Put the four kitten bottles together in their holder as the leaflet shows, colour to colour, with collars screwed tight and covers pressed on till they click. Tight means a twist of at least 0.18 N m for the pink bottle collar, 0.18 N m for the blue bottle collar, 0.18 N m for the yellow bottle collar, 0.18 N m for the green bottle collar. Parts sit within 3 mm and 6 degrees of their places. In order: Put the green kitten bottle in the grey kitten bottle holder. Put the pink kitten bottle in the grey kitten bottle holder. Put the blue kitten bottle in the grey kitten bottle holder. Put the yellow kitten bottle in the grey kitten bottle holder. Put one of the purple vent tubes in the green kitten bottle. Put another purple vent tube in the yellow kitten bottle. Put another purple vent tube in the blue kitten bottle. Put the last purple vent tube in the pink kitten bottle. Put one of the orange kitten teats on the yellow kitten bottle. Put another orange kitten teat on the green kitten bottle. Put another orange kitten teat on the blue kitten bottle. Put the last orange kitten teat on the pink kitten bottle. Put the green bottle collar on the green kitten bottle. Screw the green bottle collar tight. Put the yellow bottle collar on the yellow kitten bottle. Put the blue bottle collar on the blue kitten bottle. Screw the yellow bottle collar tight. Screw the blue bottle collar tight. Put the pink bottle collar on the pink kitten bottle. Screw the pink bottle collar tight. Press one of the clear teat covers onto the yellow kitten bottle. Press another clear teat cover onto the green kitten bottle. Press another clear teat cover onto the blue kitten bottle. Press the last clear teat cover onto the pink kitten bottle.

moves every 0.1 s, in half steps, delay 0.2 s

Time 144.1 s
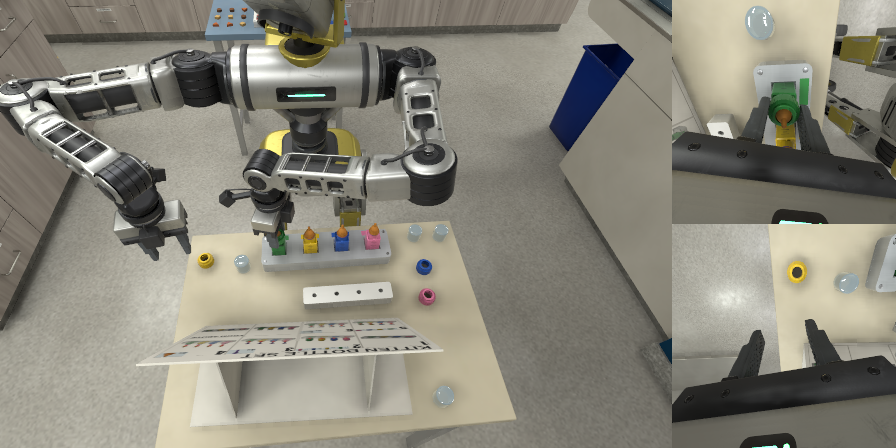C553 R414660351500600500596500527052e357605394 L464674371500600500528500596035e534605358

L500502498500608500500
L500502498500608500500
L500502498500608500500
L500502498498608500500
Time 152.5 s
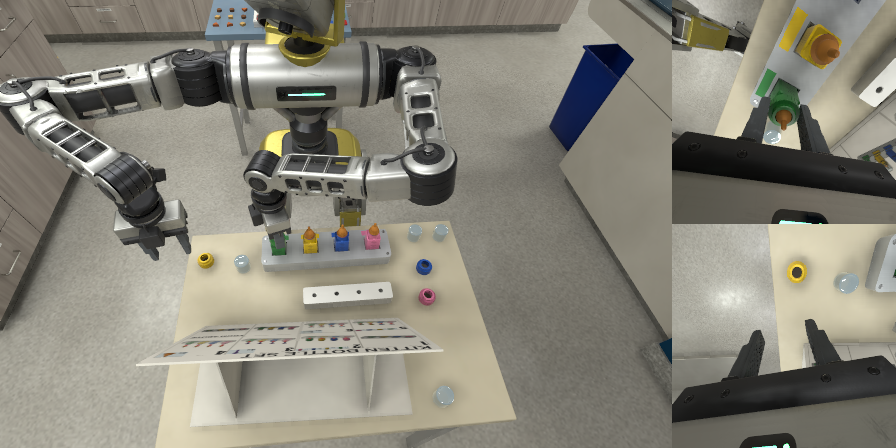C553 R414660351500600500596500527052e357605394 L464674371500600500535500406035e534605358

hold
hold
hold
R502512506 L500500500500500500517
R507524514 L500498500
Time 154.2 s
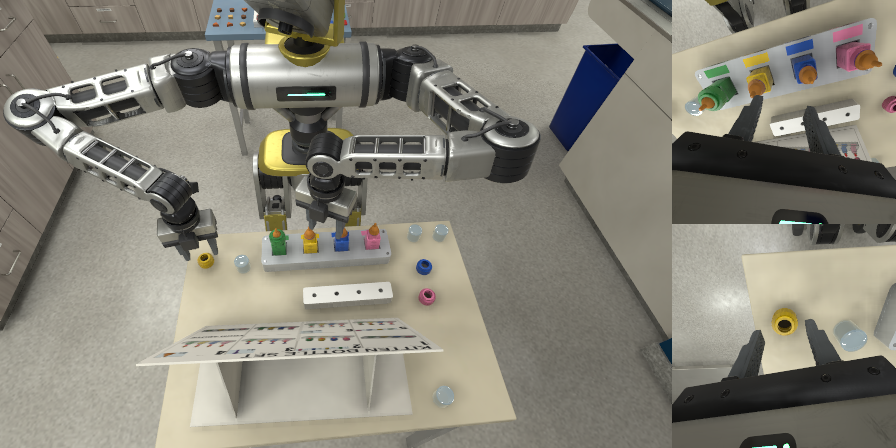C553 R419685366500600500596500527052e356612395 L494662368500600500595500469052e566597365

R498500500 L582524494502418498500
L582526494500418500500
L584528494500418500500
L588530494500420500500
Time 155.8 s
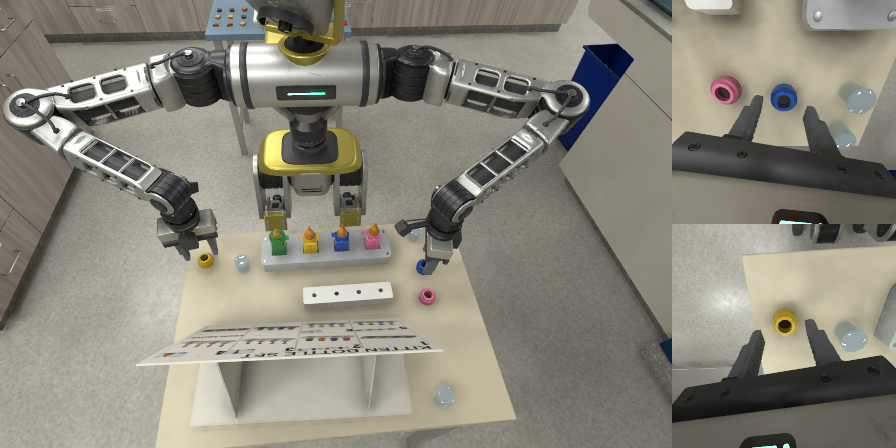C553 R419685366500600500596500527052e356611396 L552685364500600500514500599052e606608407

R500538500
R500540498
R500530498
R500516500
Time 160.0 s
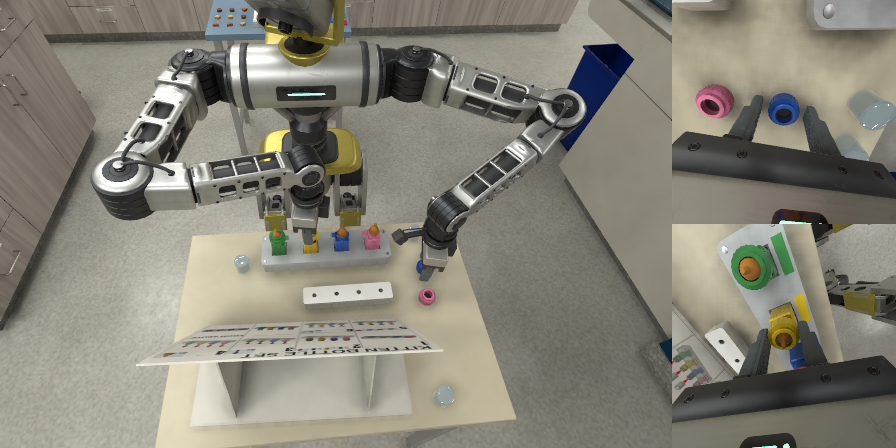C553 R483672373500600500508500600035e415608350 L552693364500600500514500599052e605611405

hold
hold
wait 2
R500504500500536500500
R500504500500574500500
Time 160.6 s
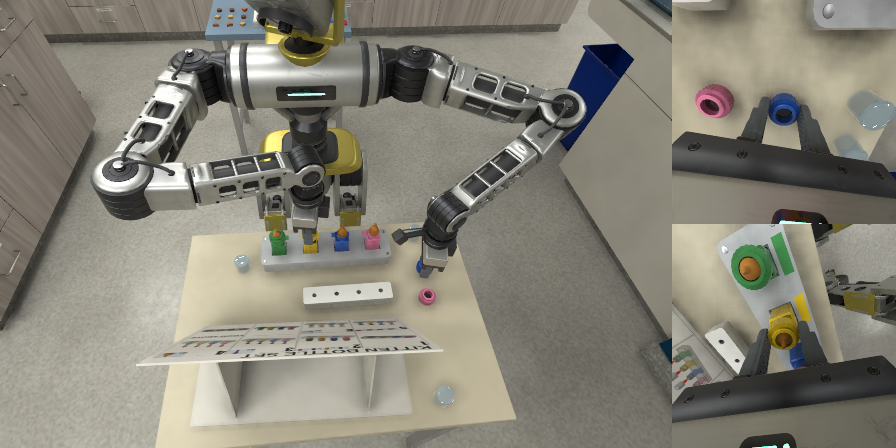C553 R483672373500600500508500600035e415608350 L552693364500600500514500599035e605611405

R500502500500598500500
R500502500500610500500
R498504500500616500500
R498504500500616500500
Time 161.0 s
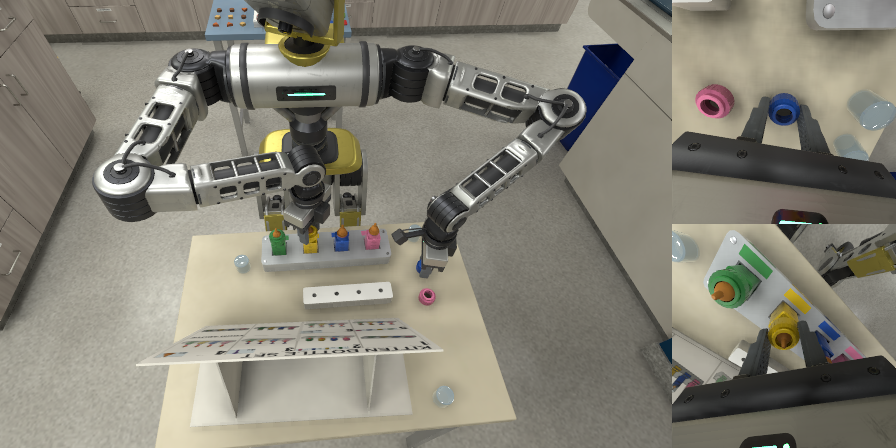C553 R483672373500600500558500581035e415609350 L552693364500600500514500599035e605611405

R500504500500616500500e498508500
R500504500500616500500
R498504500500616500500
R498504500500616500500
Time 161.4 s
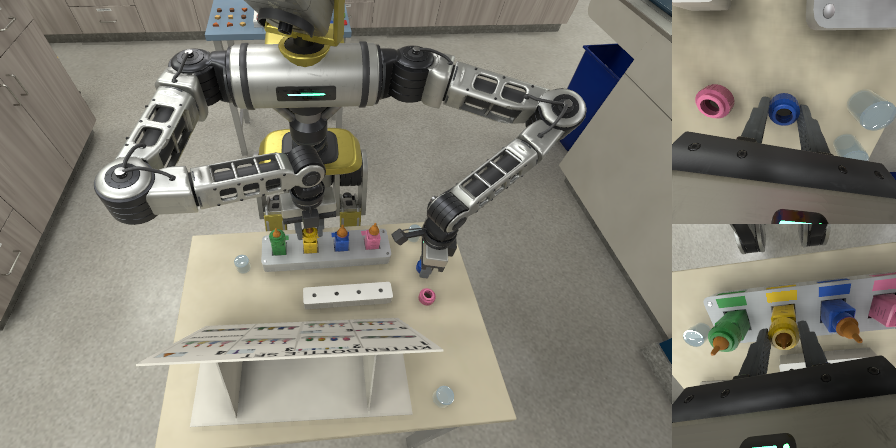C553 R483673373500600500599500511035e415611350 L552693364500600500514500599035e605611405

R498504500500616500500
R498502500500616500500
R498502500500616500500
R498502500500616502500
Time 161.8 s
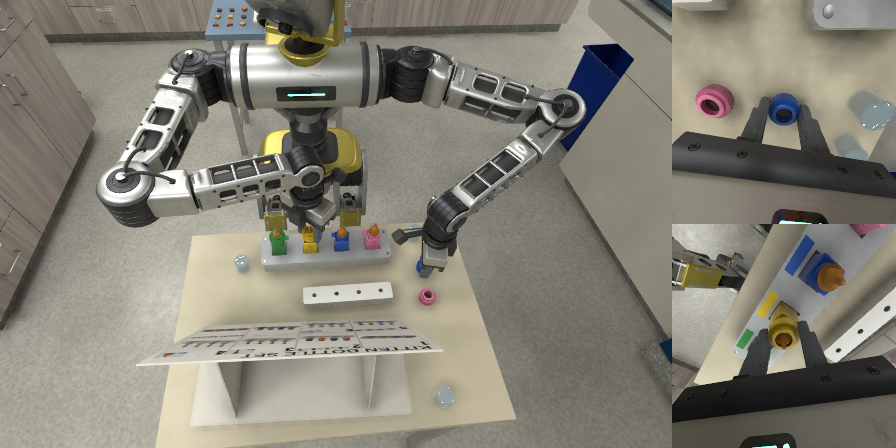C553 R483673373500600500574500433035e414614351 L552693364500600500514500599035e605611405

R498504500500616502500
R498504500500616502500
R498502500500616500500
R498502500500616500500e500508502
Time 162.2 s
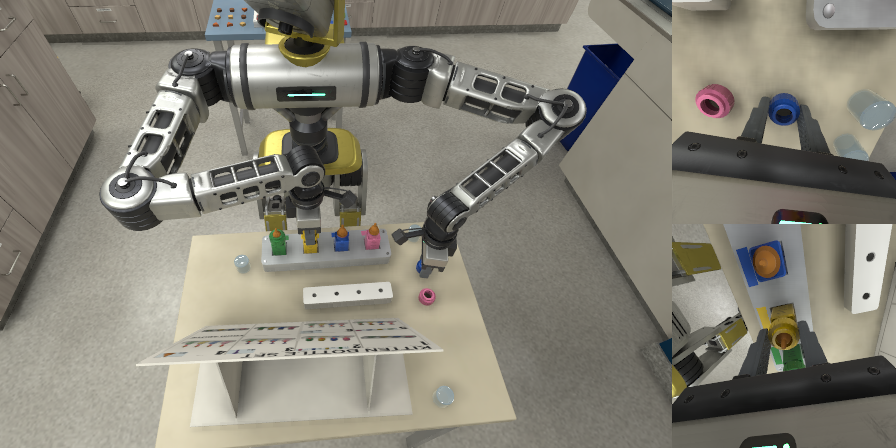C553 R483673373500600500500500400035e414617351 L552693364500600500514500599035e605611405

R498502500500616502500
R498502500500614502500
R498502500500614500500
R498502500500616500500
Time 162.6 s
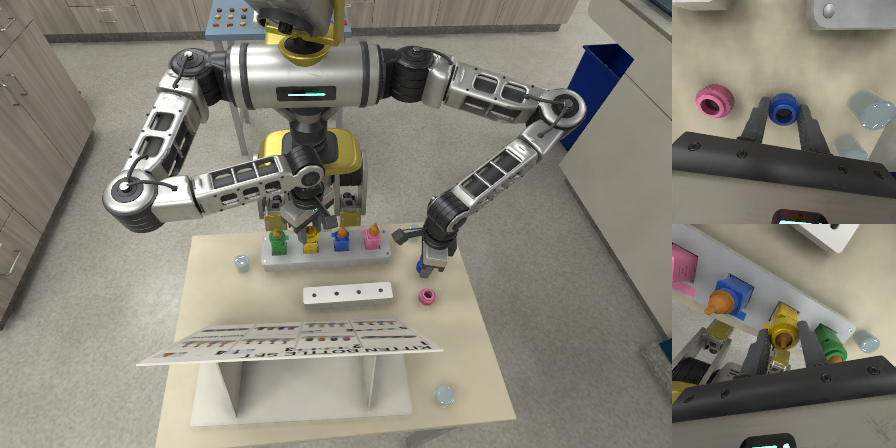C553 R483673373500600500425500434035e414619351 L552693364500600500514500599035e605611405

R498502500502616502500
R498502500502614502500
R498502500500614502500
R498502500500610500500
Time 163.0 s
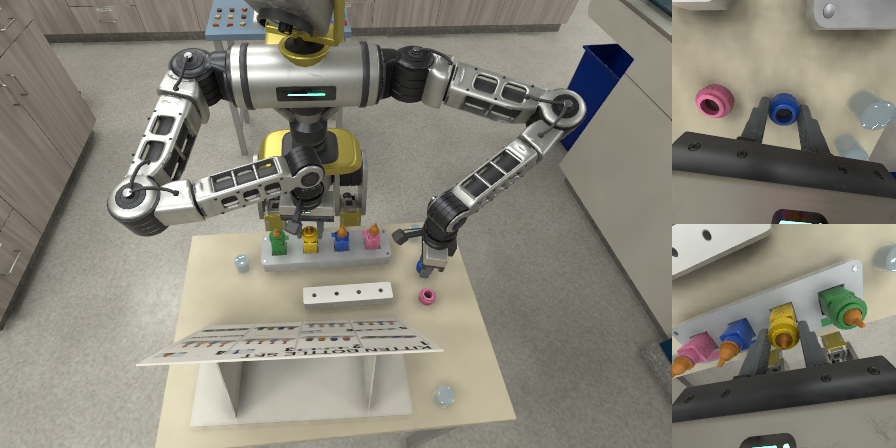C553 R483673373500600500401500512035e413623352 L552693364500600500514500599035e605611405

R498502500500592500500
R498502500500568502500
R498502500500536502500
R498502500500512502500
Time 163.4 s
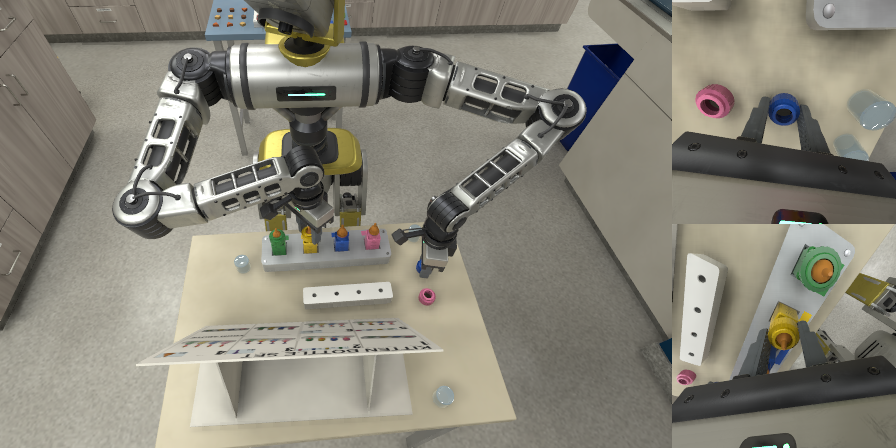C553 R483673373501600500434501575035e413627353 L552693364500600500514500599035e605611405

hold
hold
R498502500500500500514
R498502500500500500511
hold
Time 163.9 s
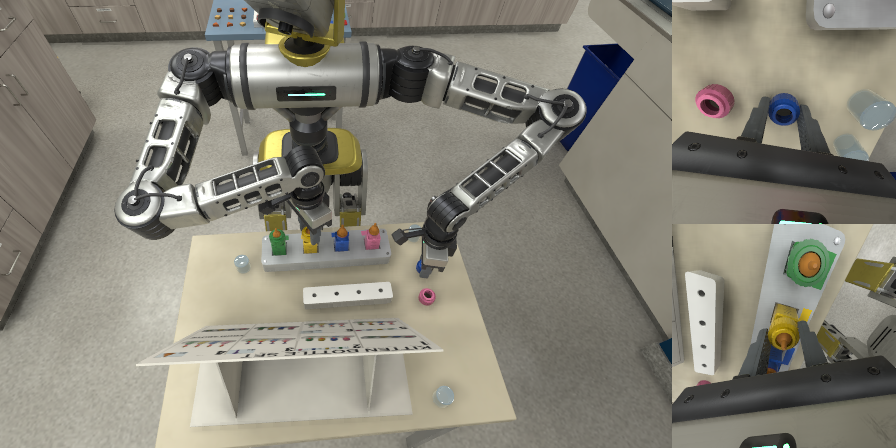C553 R483673373500600500442500581035e414628354 L552693364500600500514500599035e605611405

hold
R500500500500480502500
R500500500500448502500
R500498500500418500500
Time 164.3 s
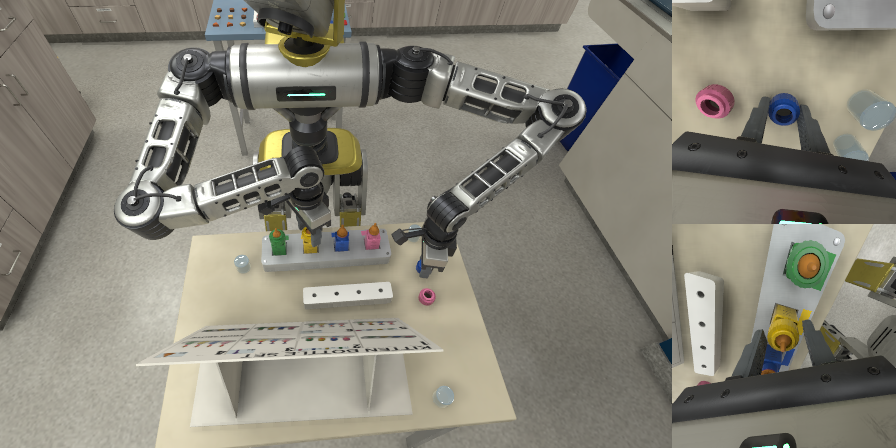C553 R482673373500600500442500581046e414628354 L552693364500600500514500599035e605611405

R500498500500400500500
R500500500500392500500
R502500500502388500500
R500500500502388500500
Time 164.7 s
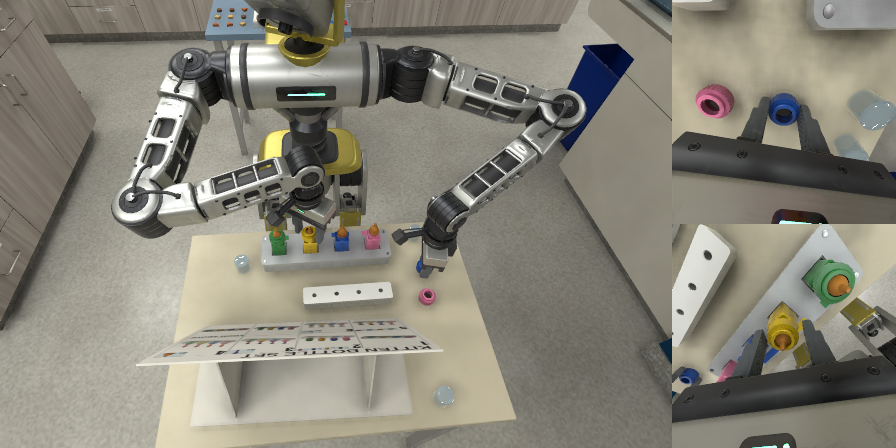C553 R482673373500600500409500541046e414626353 L552693364500600500514500599035e605611405

R500500500500388500500
R500500500500388498500
R500500500500388498500
R500500500500390500500
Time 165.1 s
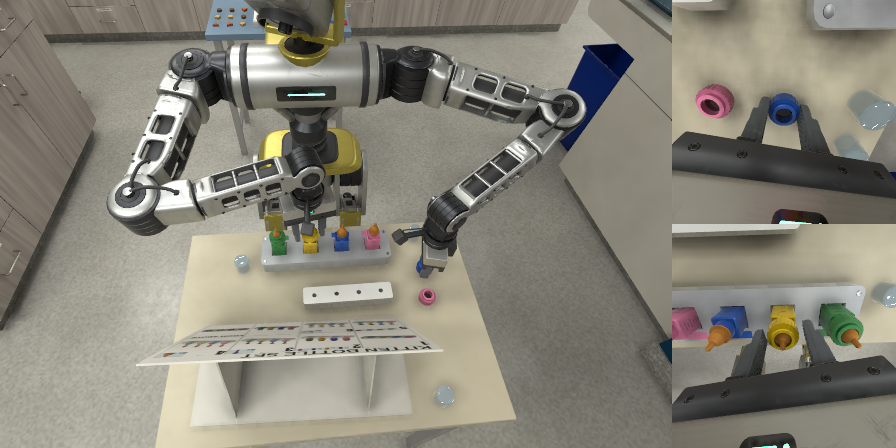C553 R482673373499600500408499461046e414622352 L552693364500600500514500599035e605611405

R500500500500390500500e500478496
R500498500500388500500
R500498500500388500500
R500500500500388500500
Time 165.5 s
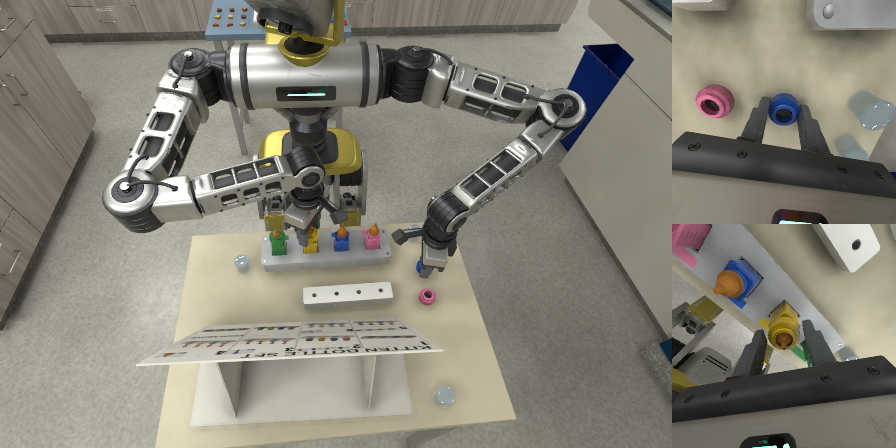C553 R483673373500600500466500406046e414618351 L552693364500600500514500599035e605611405

R500500500500390500500
R500500500500390500500
R500500500500388500500
R500500500500388500500
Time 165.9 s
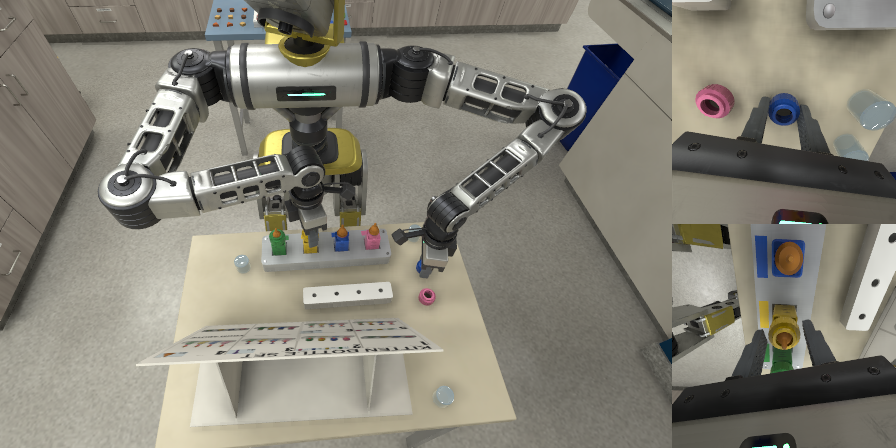C553 R482673373500600500545500411046e414615351 L552693364500600500514500599035e605611405

R500500500502388500500
R500500500500388500500
R500500498500390500500
R500500500500402500500
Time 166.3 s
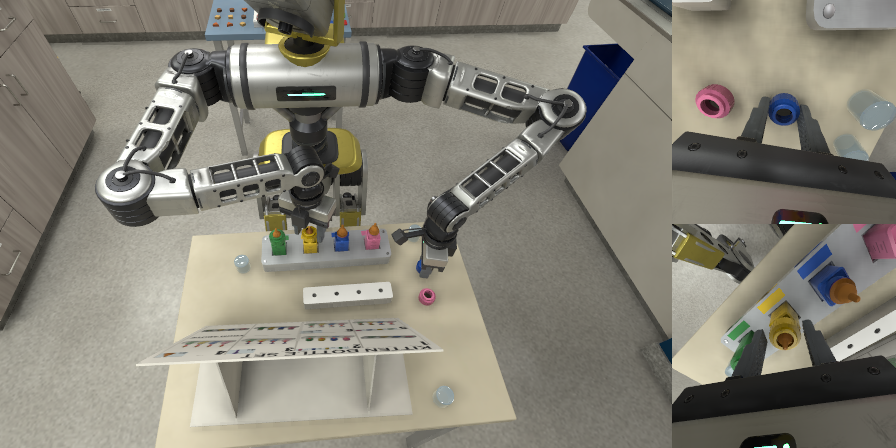C553 R483673373500600500596500472046e414613351 L552693364500600500514500599035e605611405

R500500500500422500500
R500500500500448500480
R500500500500476500500
hold
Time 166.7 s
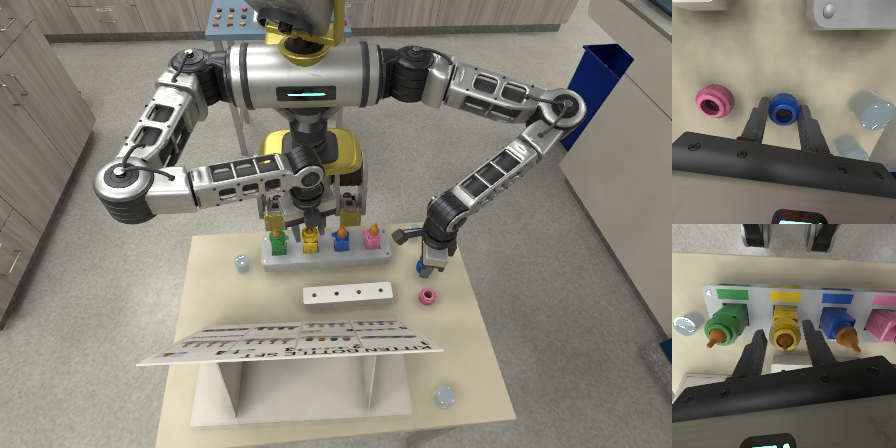C553 R482673373500600500591500541046e414611350 L552693364500600500514500599035e605611405

hold
R500500500500520500500
R500500500500554500500
R500500500500584500500
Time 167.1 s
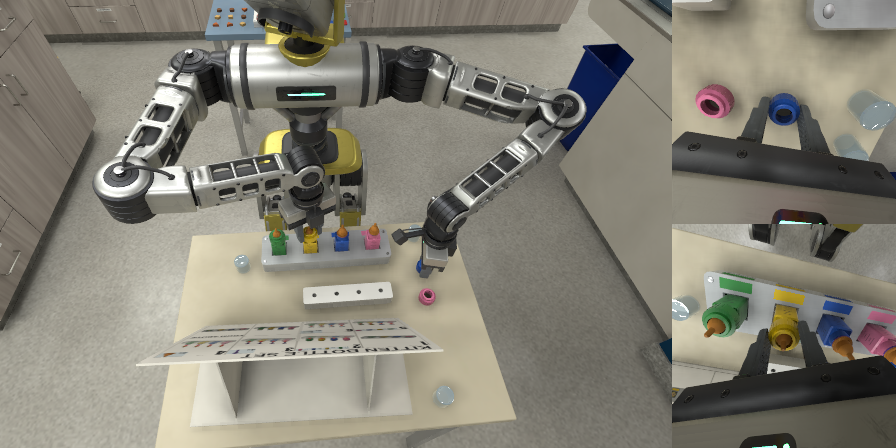C553 R482673373500600500586500551035e414611350 L552693364500600500514500599035e605611405

R500500500500600500500
R500500500500608500500e500502500
R500500500500612500500
R500500500500614500500
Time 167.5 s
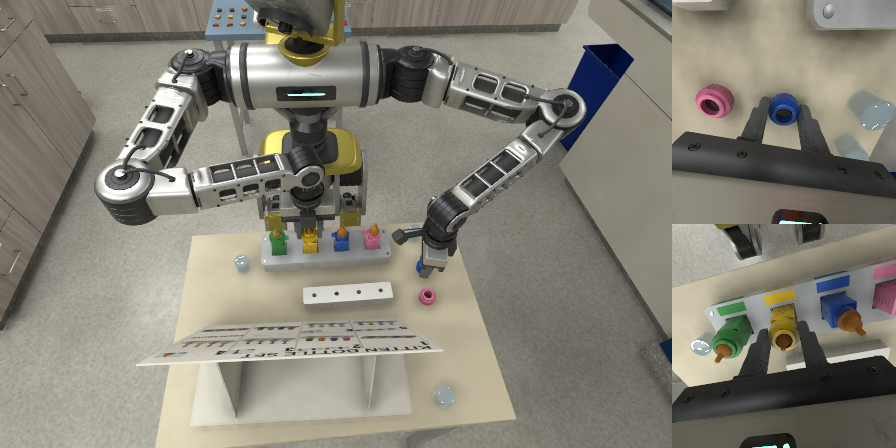C553 R483673373500600500600500500035e414613351 L552693364500600500514500599035e605611405

R500500500500614500500
R500500498500612500500
R500500498500612502500
R498500500500614502500
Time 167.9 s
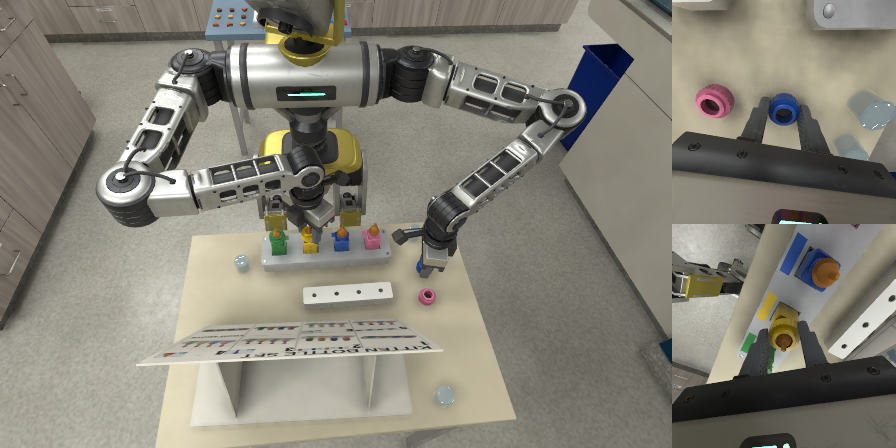C553 R483673373500600500567500426035e414614351 L552693364500600500514500599035e605611405

R498502500498614500500
R498502500498612500500
R500502500500612502500
R500502500500612502500
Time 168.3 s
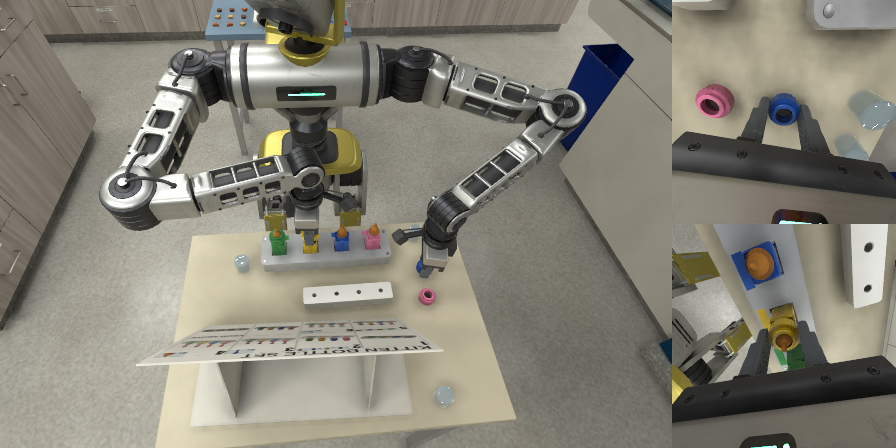C553 R483673373500600500491500400035e414617351 L552693364500600500514500599035e605611405

R498502500500612502500
R498502500500612500500
R498502500500614500500
R498502500500614502500
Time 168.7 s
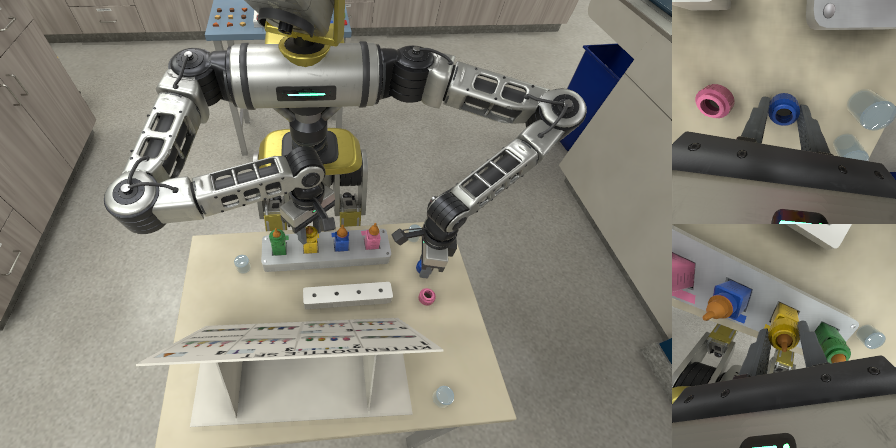C553 R483673373500600500421500439035e414621352 L552693364500600500514500599035e605611405

R498502500500612502500e502512502
R498502500500612502500
R498502500500612502500
R498502500502600502500
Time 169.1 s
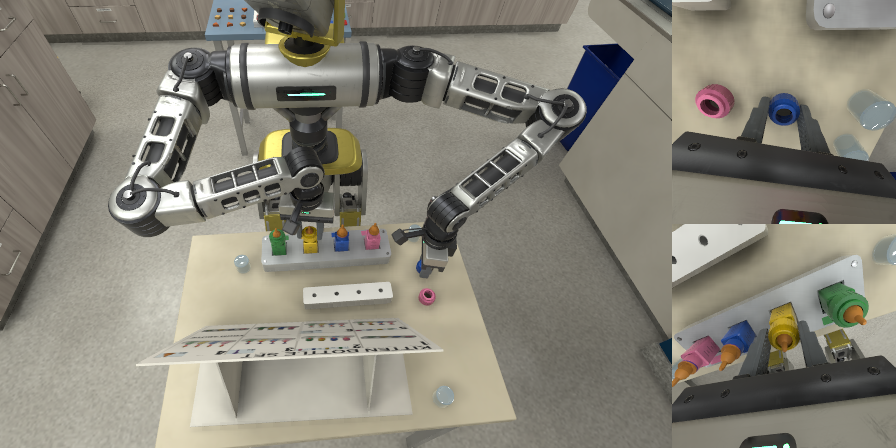C553 R483673373501600500401501517035e413624353 L552693364500600500514500599035e605611405

R500502502502580502500
R500502502500554502500
R500500502500524502500
hold
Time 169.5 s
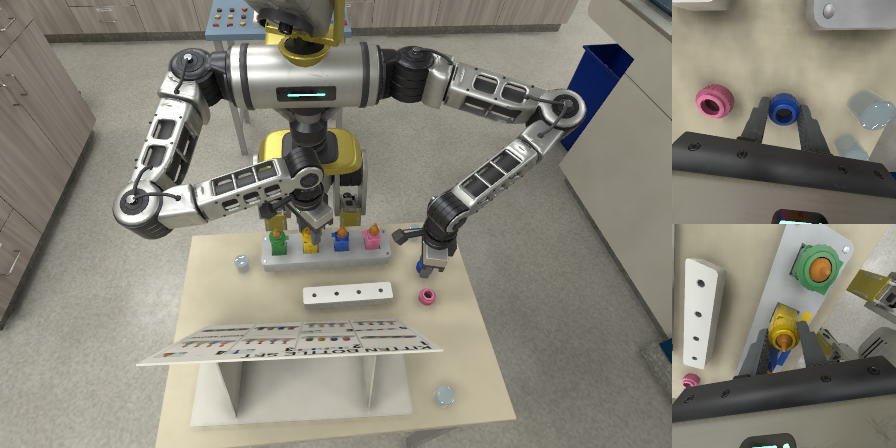C553 R483673373501600500437500578035e413628353 L552693364500600500514500599035e605611405

hold
R498502502502500500514
R498502502502500500511
hold
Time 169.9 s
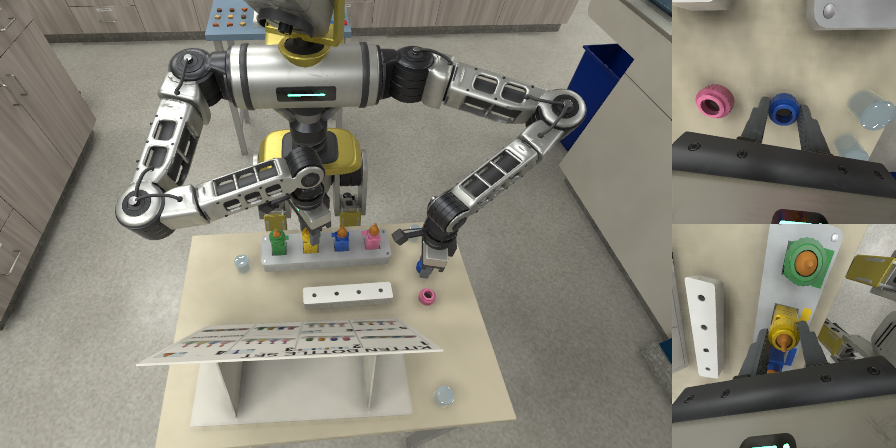C553 R483673373500600500446500584035e414629354 L552693364500600500514500599035e605611405

R500500502
hold
hold
R500500500500494502500
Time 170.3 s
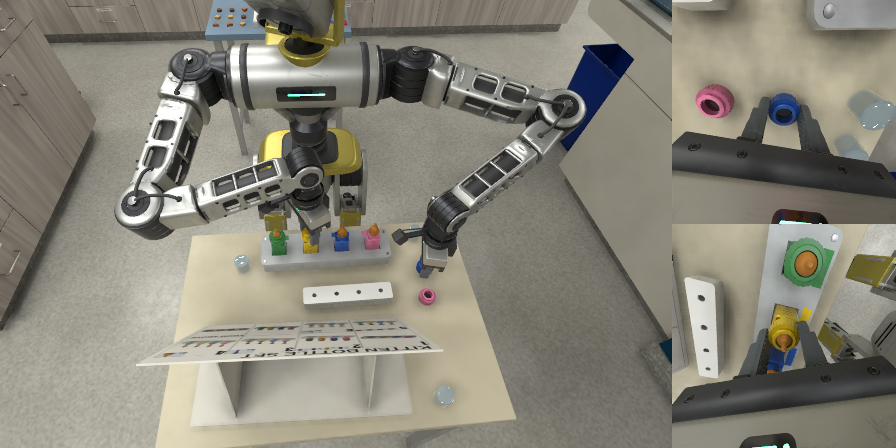C553 R483673373500600500446500584042e414629354 L552693364500600500514500599035e605611405

R500500498500464500500
R500500498500430500500
R500500500500406500500
R500500500500394500500
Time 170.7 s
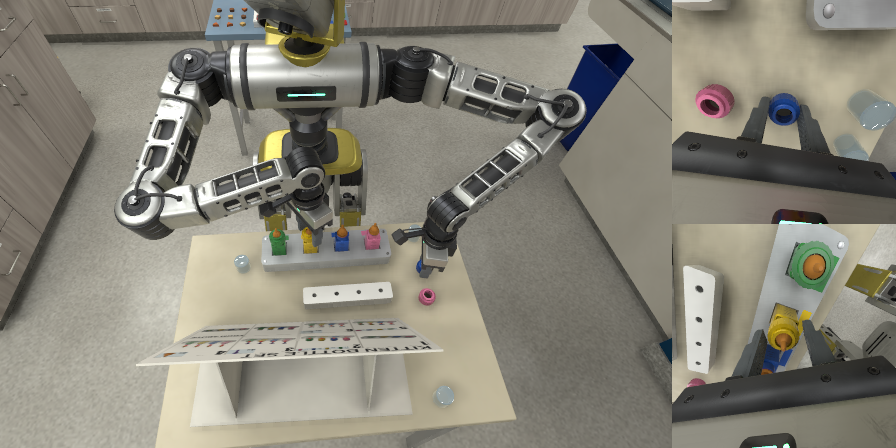C553 R483674373500600500432500573046e414628353 L552693364500600500514500599035e605611405

R500500500500388500500
R500500500500388500500
R500500500500388500500
R500500500500388500500
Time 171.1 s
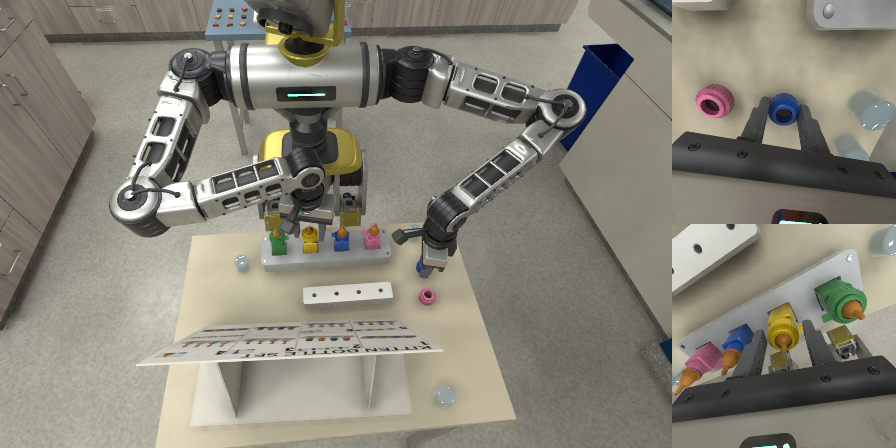C553 R483674373500600500400500504046e414624352 L552693364500600500514500599035e605611405

R500498500500388500500
R500500500502388500500
R500500500502388500500
R500500500500388498500e500480498
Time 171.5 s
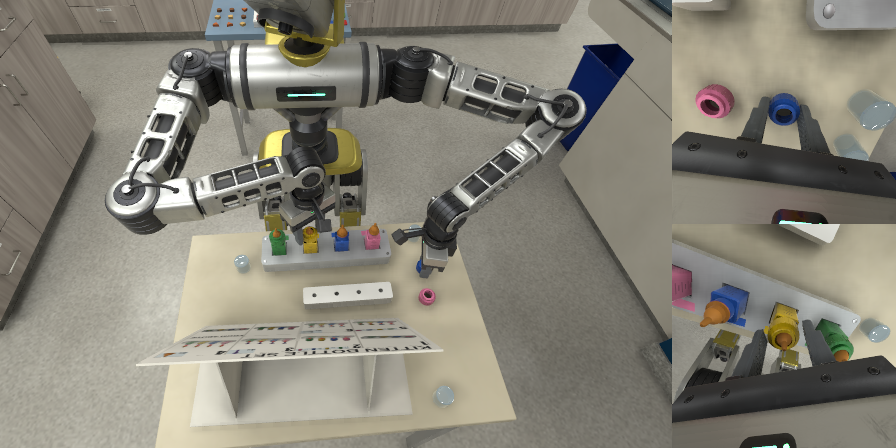C553 R483673373499600500429499430046e414621352 L552693364500600500514500599035e605611405

R500498500500386498500
R500500500500386500500
R500500498500388500500
R500500500500388500500
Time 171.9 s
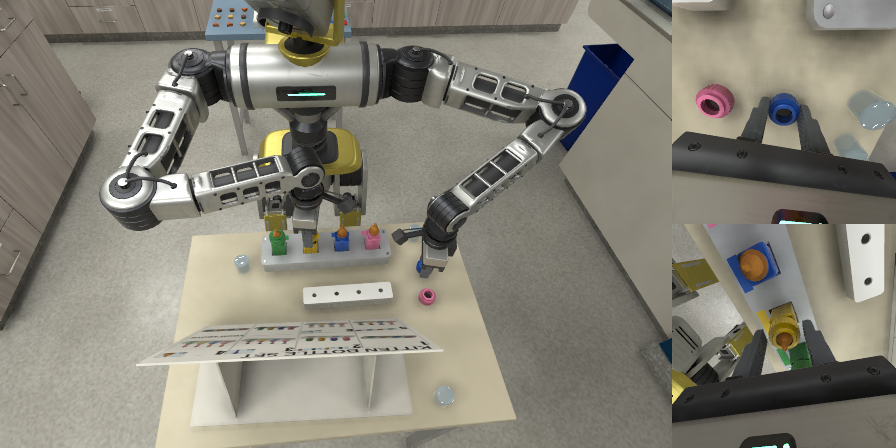C553 R483673373500600500504500400046e414617351 L552693364500600500514500599035e605611405

R500500500500388500500
R500500500500388500500
R500500500500388500500
R500500500500386500500
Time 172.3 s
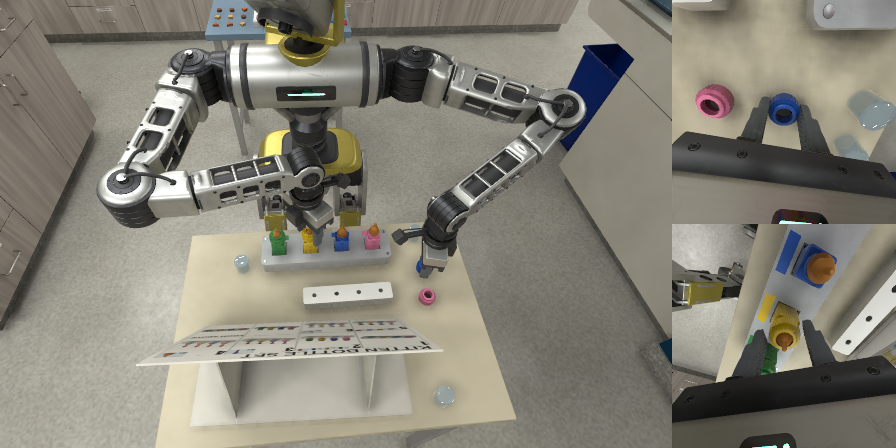C553 R483673373500600500576500435046e414614351 L552693364500600500514500599035e605611405

R500498500500386500500
R502498500500392500500
R502500500500410500500
R500502500500432500480
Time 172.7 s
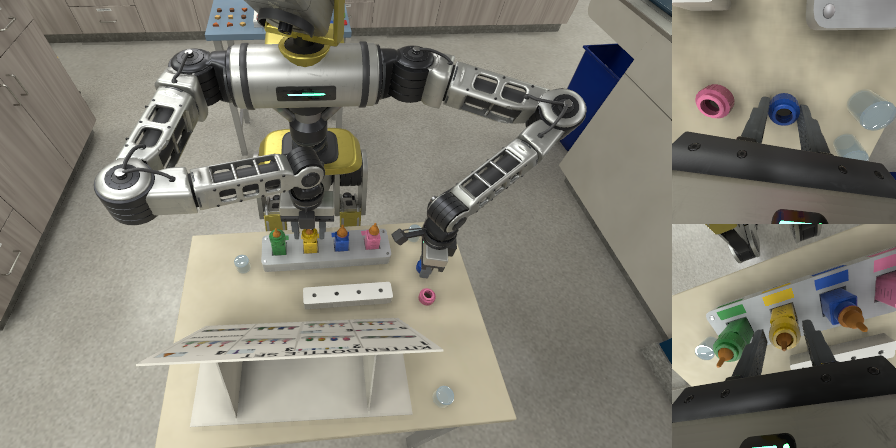C553 R483673373500600500599500512046e414612350 L552693364500600500514500599035e605611405

R498500500500462500500
hold
R500500500
R500500500500506502500
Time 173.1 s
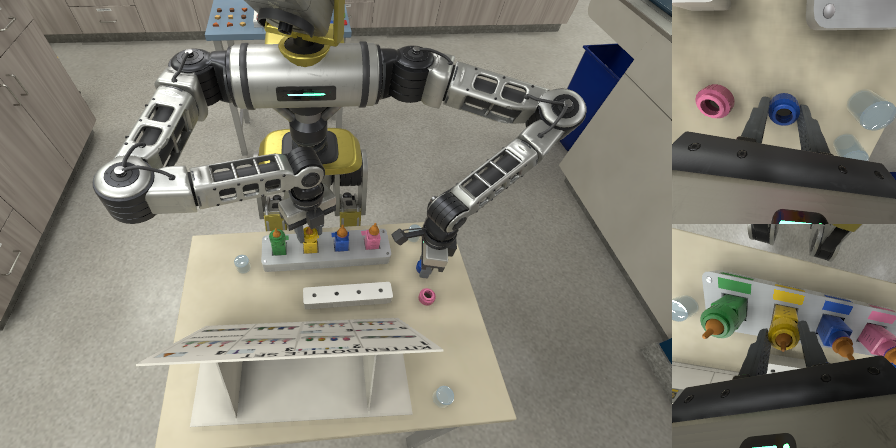C553 R483673373500600500586500551035e414611350 L552693364500600500514500599035e605611405

R500500500500536502500
R500500500500570500500
R498500500500594500500
R498500500500606500500
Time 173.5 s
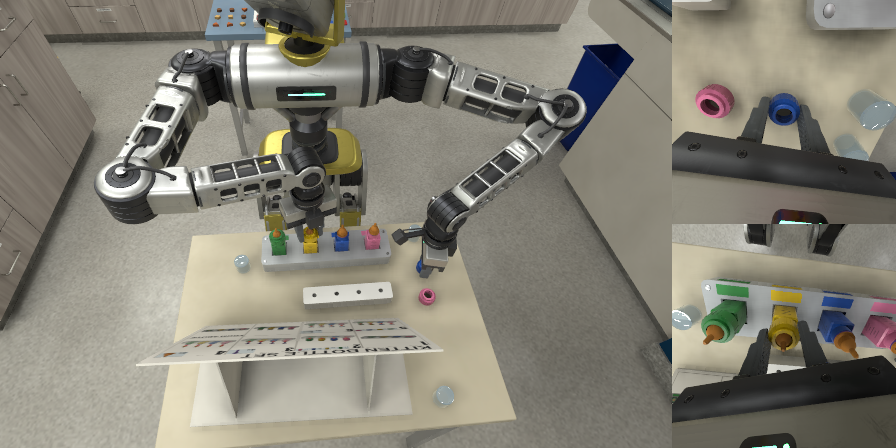C553 R483673373500600500593500536035e415611350 L552693364500600500514500599035e605611405

R498500500500612500500e498502500
R498500500500614502500
R500500500502612502500
R500500500500612500500
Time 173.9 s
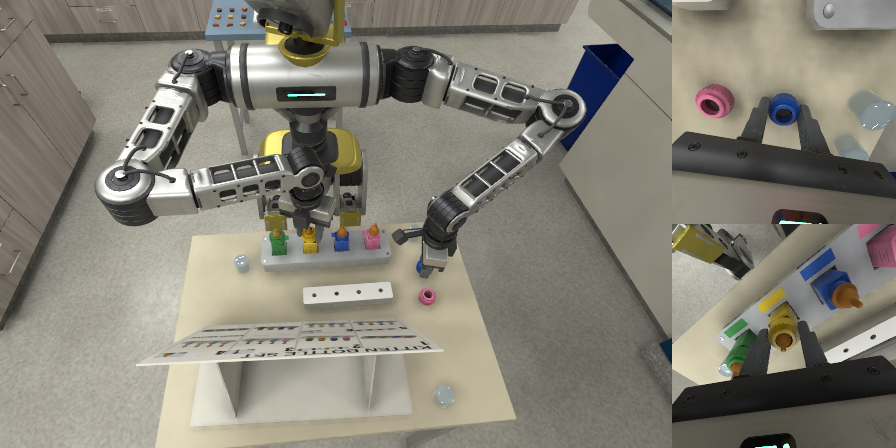C553 R483673373500600500592499460035e414613351 L552693364500600500514500599035e605611405

R498500502500614500500
R498500500500614500500
R500502500500612502500
R500502500500612502500
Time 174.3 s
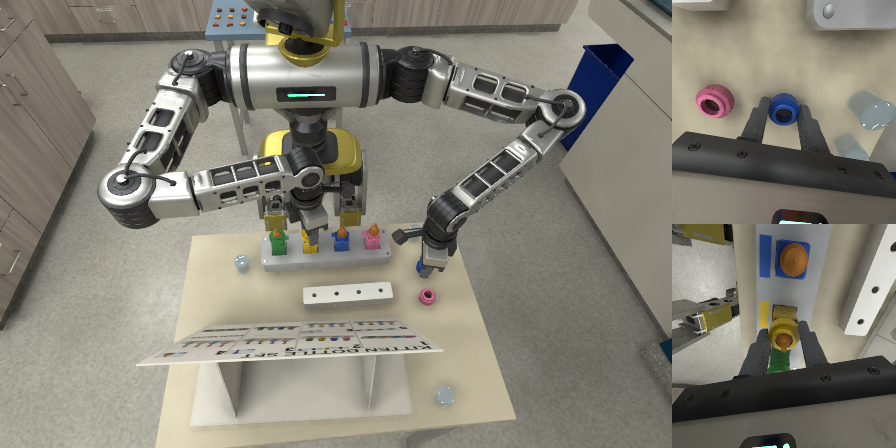C553 R483673373500600500532500405035e414615351 L552693364500600500514500599035e605611405

R498502500500612500500
R498500500500612500500
R500500500500614500500
R500500500500614502500
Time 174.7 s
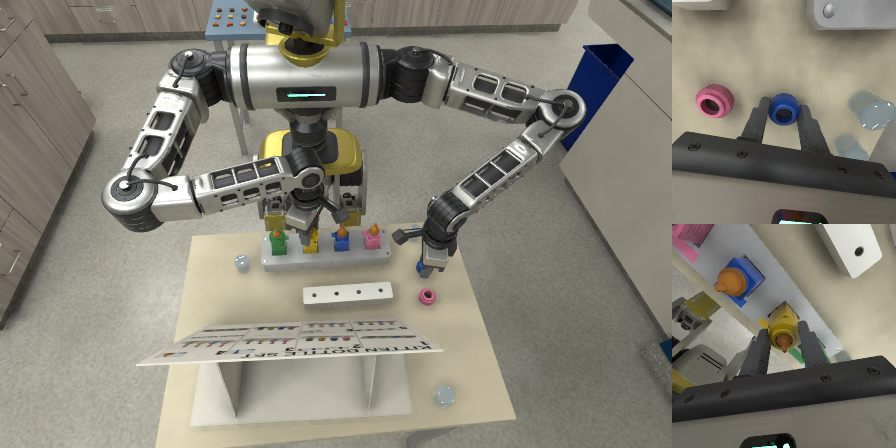C553 R483674373500600500452500412035e414618351 L552693364500600500514500599035e605611405

R500500500500612500500
R500500500500612500500
R500500500500612500500
R500502500500612500500
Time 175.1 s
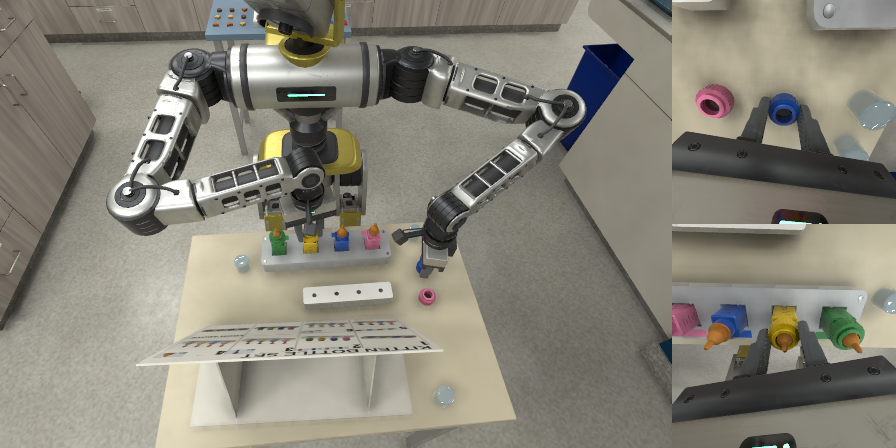C553 R483674373500600500403500476035e414622352 L552693364500600500514500599035e605611405

R500502500500612500500
R500500500500610500500
R500500500500592500500
R500500500500568500500e500506502
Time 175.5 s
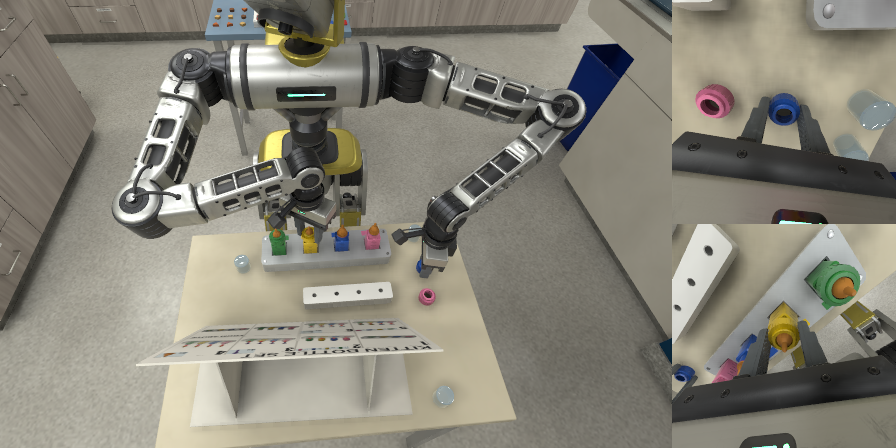C553 R483674373500600500416500555035e414627353 L552693364500600500514500599035e605611405

R500500500500536500500
R500500500500512500500
hold
hold
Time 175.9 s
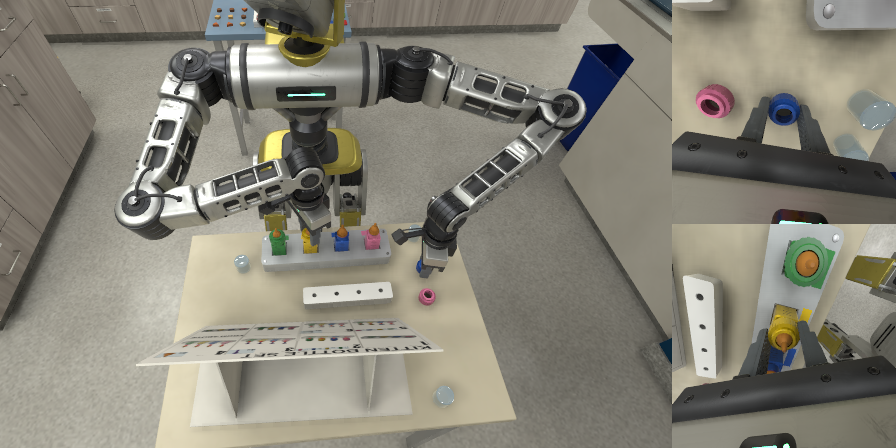C553 R483674373500600500445500584035e414628354 L552693364500600500514500599035e605611405

R498500500500500500514
R498500500500500500511
hold
hold
R500500500500482502500
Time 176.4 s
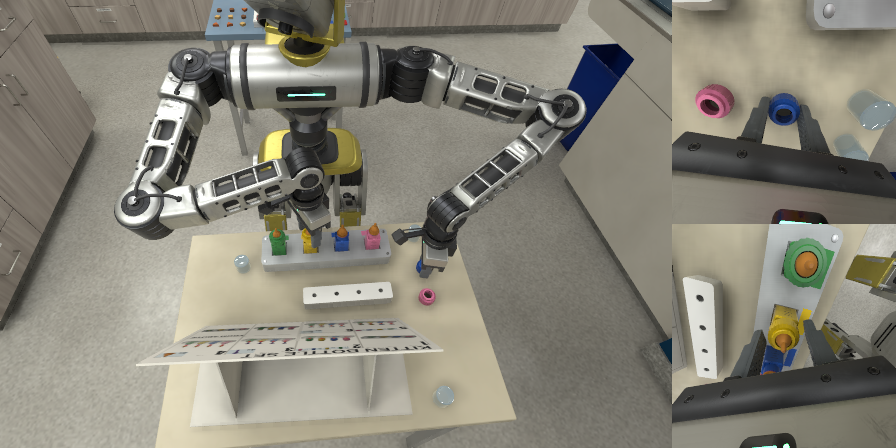C553 R482674373500600500445500584046e413629354 L552693364500600500514500599035e605611405

R500500500500448502500
R502500500500416500500
R502500500500398498500
R500500500500392500500
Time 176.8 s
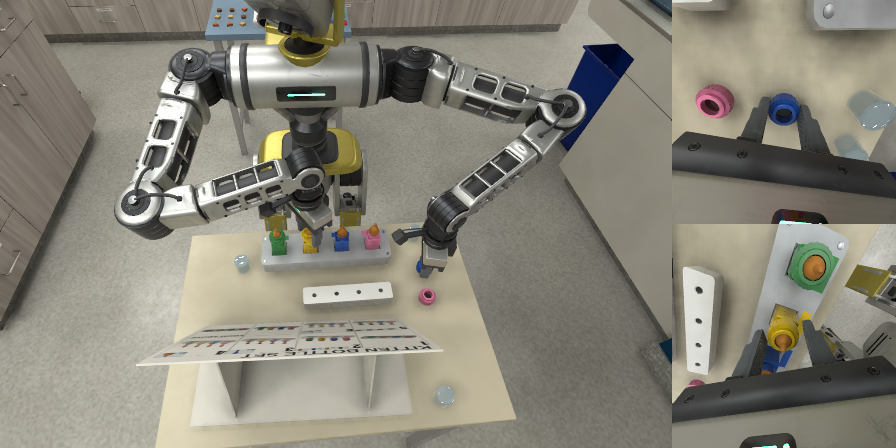C553 R482674373499600500432500573046e414628353 L552693364500600500514500599035e605611405

R500500500500388500500
R500500500500388500500
R498500500500388500500
R500500500500388500500
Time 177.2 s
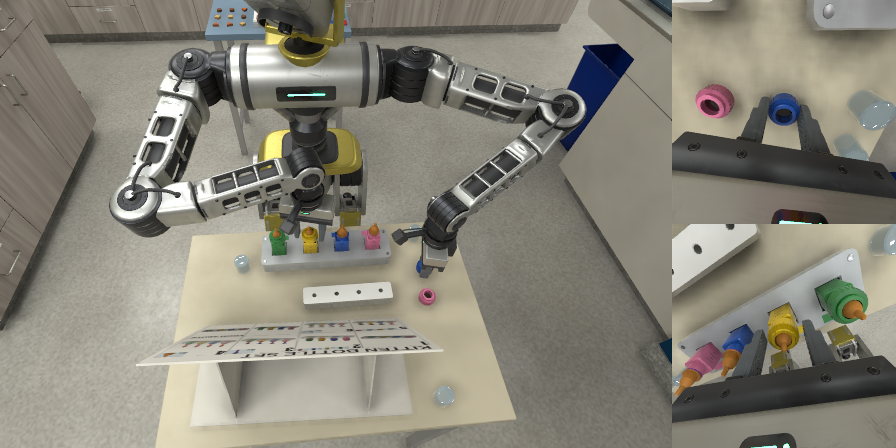C553 R483674373500600500400500504046e414624352 L552693364500600500514500599035e605611405

R500500500500388500500
R500500500500388500500
R500500500502388500500
R500500500502388500500
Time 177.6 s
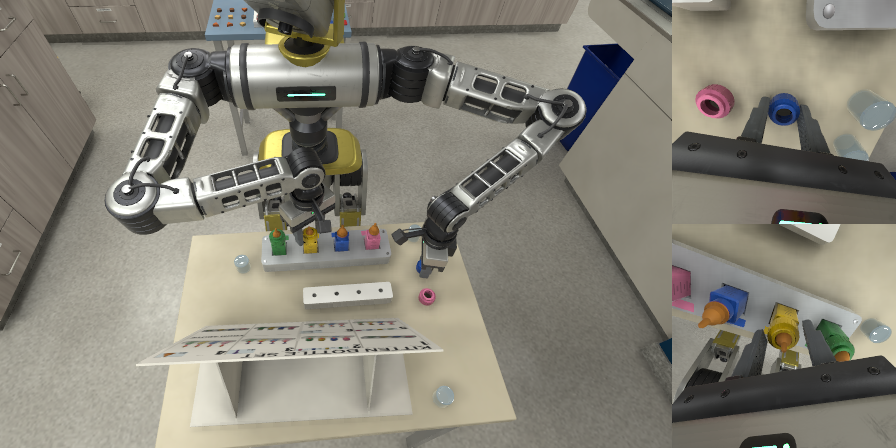C553 R483674373500600500429500430046e414620352 L552693364500600500514500599035e605611405

R500500500500388500500
R500498500500386500500
R500498500500386500500
R500500500500388500500e502482498
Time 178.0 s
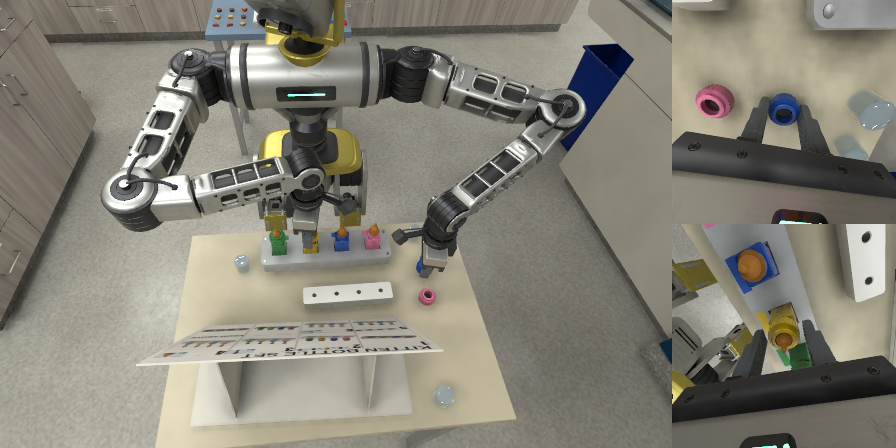C553 R483674373500600500503500400046e414617351 L552693364500600500514500599035e605611405

R500500500500388500500
R500500500500388500500
R500500500502388500500
R500500500502388500500
